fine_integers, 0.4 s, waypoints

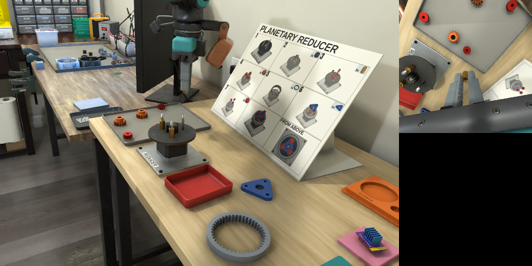R 565 370 136, 0 0 -100, 57 82 0, 11. Camera 255 -378 394, 39 81 -43, 91 -41 5
56544,37035,13593,-9307,-29960,-33,1080

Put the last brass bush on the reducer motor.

52138,27173,15409,-3322,-31240,15,0
